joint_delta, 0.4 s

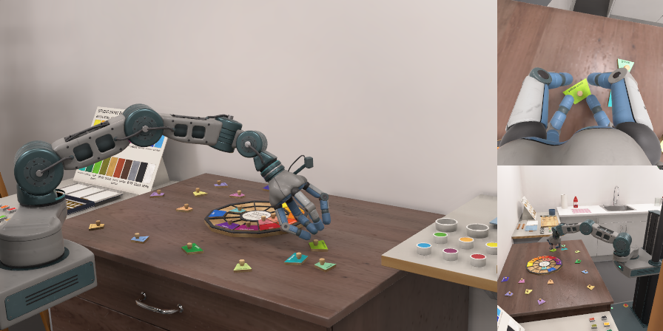R joints -42 78 66 46 33 33 153, 611 -390 907, 11 -63 -77, -79 42 -45, 43, tips 0 -31 157, 31 0 157, 0 31 157, -31 0 157. Torso joints 590. Base. Camera -853 -1314 1508, 77 59 -25, 60 -80 -5

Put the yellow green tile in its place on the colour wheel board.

R513492528495487475510489t500505501i494500501m500493501r505500501 B500500500
